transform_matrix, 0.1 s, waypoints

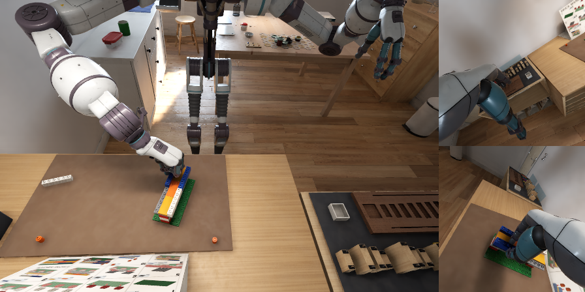R 697 -156 110, 0 0 -100, 33 94 0, 3, tips 21 42 154, 24 75 155, 9 55 82. L 454 544 412, 0 0 -100, -100 0 0, 119, tips 21 13 152, 30 -130 154, 6 -130 154. Base. Camera 1140 -51 748, -66 9 -74, 6 100 6
right matrix: -0.943 0.332 -0.004 0.697 0.332 0.943 -0.002 -0.156 0.003 -0.004 -1.000 0.110; gripper: 0.003; thumb: 0.021 0.042 0.154; index: 0.024 0.075 0.155; middle: 0.009 0.055 0.082
left matrix: -0.001 -1.000 0.000 0.454 -1.000 0.001 -0.001 0.544 0.001 0.000 -1.000 0.412; gripper: 0.119; thumb: 0.021 0.013 0.152; index: 0.030 -0.130 0.154; middle: 0.006 -0.130 0.154
base: 0.000 0.000 0.000

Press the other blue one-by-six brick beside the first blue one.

right matrix: -0.943 0.332 -0.004 0.698 0.332 0.943 -0.002 -0.156 0.003 -0.003 -1.000 0.119; gripper: 0.004; thumb: 0.021 0.040 0.154; index: 0.024 0.076 0.155; middle: 0.009 0.054 0.082
left matrix: 0.000 -1.000 0.000 0.455 -1.000 0.000 0.000 0.544 0.000 0.000 -1.000 0.412
base: 0.000 -0.001 0.000
